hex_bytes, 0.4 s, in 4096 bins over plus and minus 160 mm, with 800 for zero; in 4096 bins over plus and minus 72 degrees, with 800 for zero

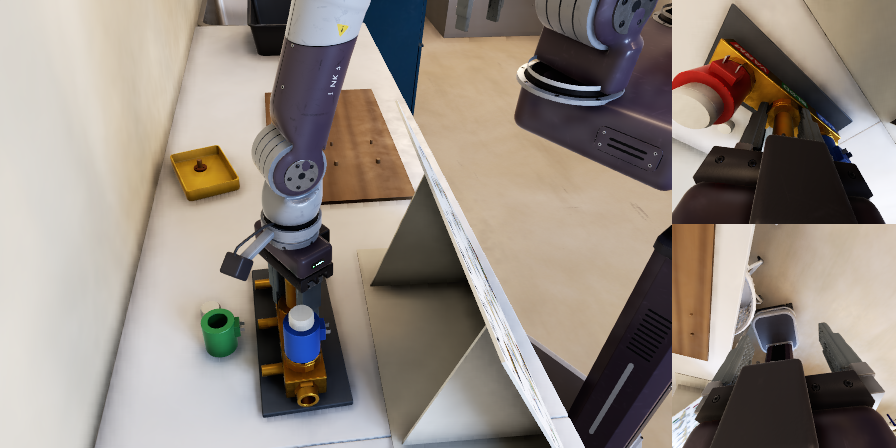R 311 355 1151, 0 100 0, 77 0 64, 94. L -44 515 474, 0 100 1, 65 0 -76, 44. Base. Camera 571, 1 63 78, 100 -2 0

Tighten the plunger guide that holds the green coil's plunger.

8008008008008008000007FF8008007FC8067186CA800800800
